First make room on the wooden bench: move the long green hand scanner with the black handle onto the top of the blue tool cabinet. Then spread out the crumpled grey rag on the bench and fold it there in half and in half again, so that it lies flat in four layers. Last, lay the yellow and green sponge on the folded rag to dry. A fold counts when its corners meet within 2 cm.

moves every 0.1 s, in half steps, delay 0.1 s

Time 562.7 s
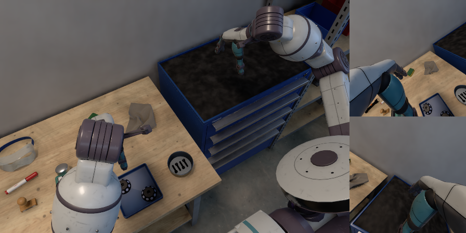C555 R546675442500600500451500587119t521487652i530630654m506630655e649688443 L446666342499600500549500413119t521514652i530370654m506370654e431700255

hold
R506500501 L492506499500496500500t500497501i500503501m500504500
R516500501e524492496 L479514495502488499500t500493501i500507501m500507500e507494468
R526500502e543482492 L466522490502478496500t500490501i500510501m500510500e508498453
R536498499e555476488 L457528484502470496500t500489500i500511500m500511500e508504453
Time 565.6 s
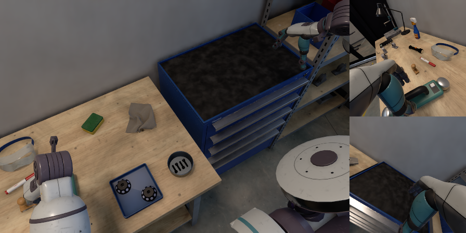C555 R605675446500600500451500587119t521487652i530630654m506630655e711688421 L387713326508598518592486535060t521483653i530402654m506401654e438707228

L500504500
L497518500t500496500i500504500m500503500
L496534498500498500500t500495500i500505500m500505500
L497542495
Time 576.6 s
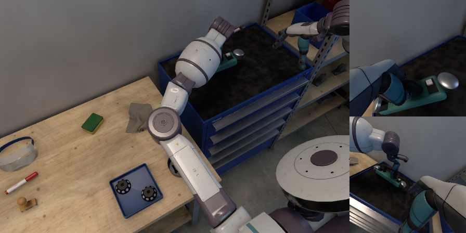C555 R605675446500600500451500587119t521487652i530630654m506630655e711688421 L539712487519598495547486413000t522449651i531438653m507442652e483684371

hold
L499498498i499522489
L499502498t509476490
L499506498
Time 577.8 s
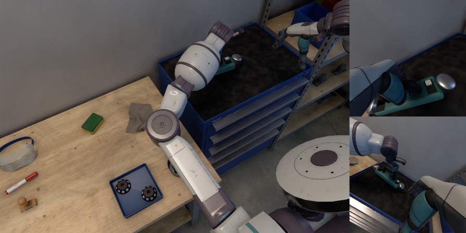C555 R605675446500600500451500587119t521487652i530630654m506630655e711688421 L539718487519598495547486413000t522449652i529437653m507442652e481688371

L497510500
L497494500t510476490
hold
Li500523488
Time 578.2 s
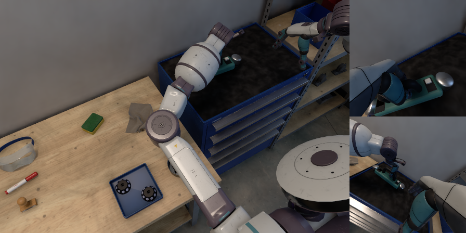C555 R605675446500600500451500587119t521487652i530630654m506630655e711688421 L539718487519598495547486413000t522449652i529438653m507442652e481688370

hold
hold
hold
L503500500498500504500
L506506501497500507500
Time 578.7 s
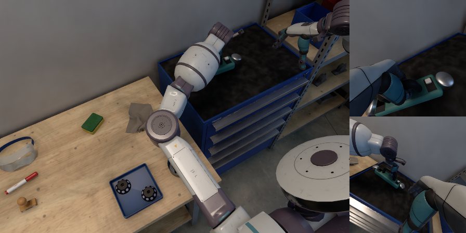C555 R605675446500600500451500587119t521487652i530630654m506630655e711688421 L539718487519598494547486413000t521449652i529438653m507442651e482688371

L507510503499500508500
L505512504499500508500
L504514502496500508500
L503512500497500507500
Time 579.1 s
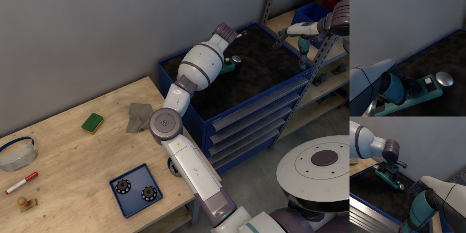C555 R605675446500600500451500587119t521487652i530630654m506630655e711688421 L541721487513599493548487413000t521449652i529438653m507442651e485688373

L503508500498500504500t511476490
Lt504472487i500518492
L501506502
Lm500505497
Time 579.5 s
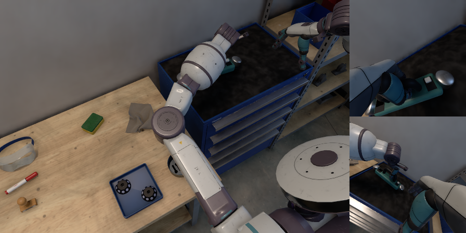C555 R605675446500600500451500587119t521487652i530630654m506630655e711688421 L541722487511599491548487413000t521449651i530438653m507442652e486688373

L500494500m500506497
hold
Lt504473488
hold
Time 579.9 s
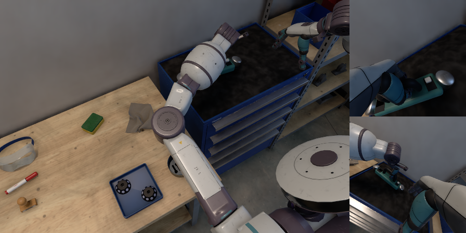C555 R605675446500600500451500587119t521487652i530630654m506630655e711688421 L541722487511599491548487413000t521448651i532438654m507441652e486688373

L501502502t503477490i497515492m500505497
L501504502t501490496i498507497m500502499
L503504500t500501500i501500500m500500499
L501504502i501500500m500499500
Li501499500
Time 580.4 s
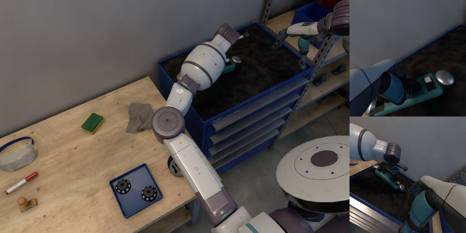C555 R605675446500600500451500587119t521487652i530630654m506630655e711688421 L541722487511599491548487413000t521450652i532437654m507441652e486688373

Lt500500499m500498501
Lt500506500i500493500m500490501
Lt500511501i499487501m499486502
Lt500514502i499482501m499484502
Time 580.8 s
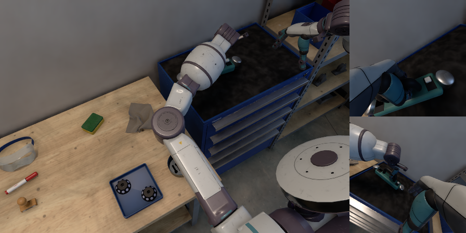C555 R605675446500600500451500587119t521487652i530630654m506630655e711688421 L541722487511599491548487413000t521453651i532434653m507435652e486688373

Lt500514501i497479500m499485501
Lt500513501i498487500m500486501
Lt500513500i498488500m500487500
Li499491500m500489500
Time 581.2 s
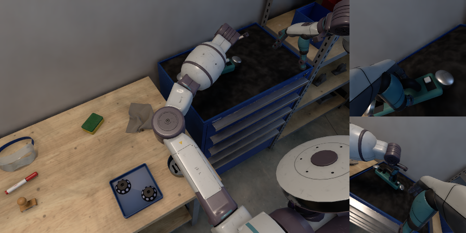C555 R605675446500600500451500587119t521487652i530630654m506630655e711688421 L541722487511599491548487413034t521469653i530413654m506417654e486688374

Lt500505500i500493500m500491500
Lt500501500i500495501m500493501
hold
Li500499501
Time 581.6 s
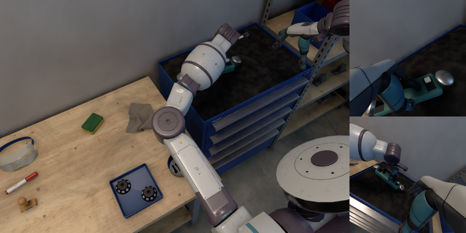C555 R605675446500600500451500587119t521487652i530630654m506630655e711688421 L541722487511599491548487413048t521476653i529406654m506408654e486688373

Lm499497501
Li501501500m499498501
hold
L500506500i501501500m500499501
Li500502500
L500504500
L500486500m500500501
L498462501i500501500
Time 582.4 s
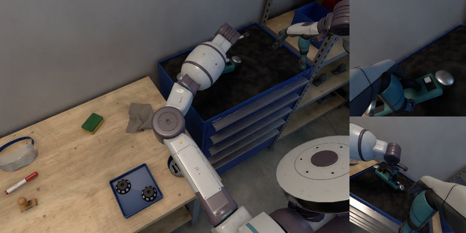C555 R605675446500600500451500587119t521487652i530630654m506630655e711688421 L541722487510599491548488413048t521476653i530408655m506407655e486687374

L497430502m500502500
L494408499e517450496
L476406487501500502500e502446486
L453416475e479460473
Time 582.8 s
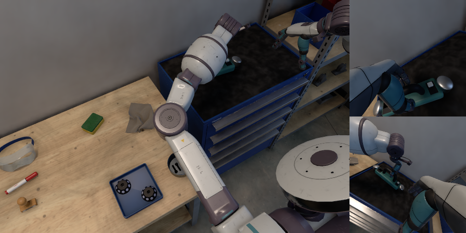C555 R605674446500600500451500587119t521487652i530630654m506630655e711687421 L540706487511599491548487413047t521476653i530409655m506408655e488678372

L427446463501502502500e454480462
L413468456e435492450
L405486452502502503500e428504446
L407486451502502503500e430504442
